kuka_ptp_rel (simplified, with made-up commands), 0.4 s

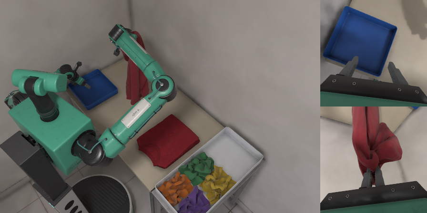R joints 114 15 -86 90 -105 76 -120, 663 71 613, 67 24 -70, -34 94 0, 8. L joints -4 50 0 128 42 -88 27, 479 397 195, 42 0 -91, -1 -100 0, 80. Torso joints 787. Base. Camera -180 -787 1543, 48 38 -79, 62 -79 0

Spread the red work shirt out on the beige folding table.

R: PTP_REL {A1 0.15, A2 -0.01, A3 -0.10, A4 -0.17, A5 0.19, A6 -0.10, A7 -0.14}
R: GRIP(6.2)
L: PTP_REL {A1 0.24, A2 0.12, A3 -0.06, A4 -0.03, A5 0.17, A6 -0.12, A7 0.07}
SET_torso({t1 -37.7})
